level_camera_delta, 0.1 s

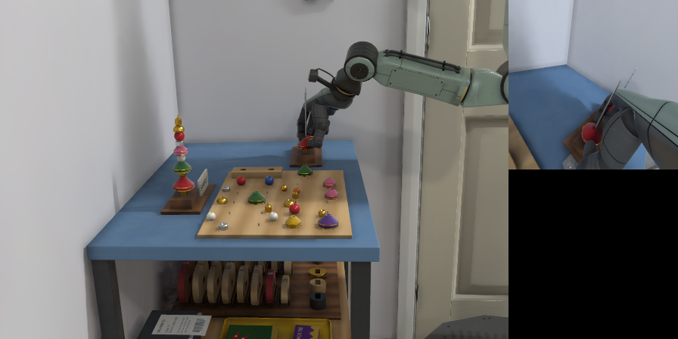R 114 351 1357, -30 95 -7, -24 0 97, 26, tips 21 25 129, 22 87 131, 8 52 83, -13 50 74. Base. Camera 1155, -1 29 96, 100 4 0

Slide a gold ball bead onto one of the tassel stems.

R500499500500500500503t500498500i500502500m500501506r500499504 B500500500
